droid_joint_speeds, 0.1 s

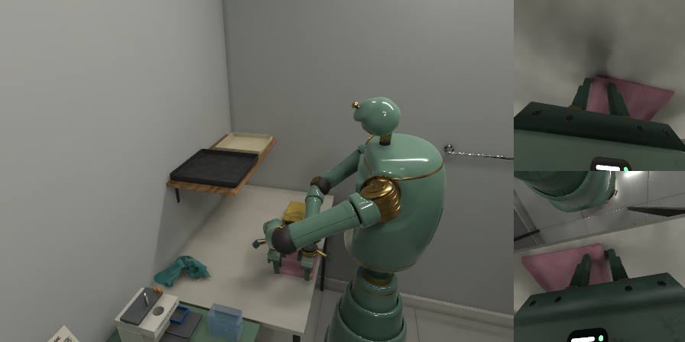R joints 58 -11 -104 77 84 -97 125, 279 117 22, 1 -5 -100, -3 100 -5, 32. L joints 72 26 -108 88 93 -73 -90, 410 117 22, -7 -4 -100, 2 -100 4, 32. Torso joints 392. Base. Camera 109 1150 1010, 31 -85 -43, -94 -33 -3

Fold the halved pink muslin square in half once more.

[-0.01, 0.00, 0.00, -0.02, -0.02, 0.02, -0.02, 0.71, -0.04, 0.00, 0.00, -0.03, -0.04, 0.03, -0.02, 0.71, 0.000, 0.000, 0.000, 0.00]
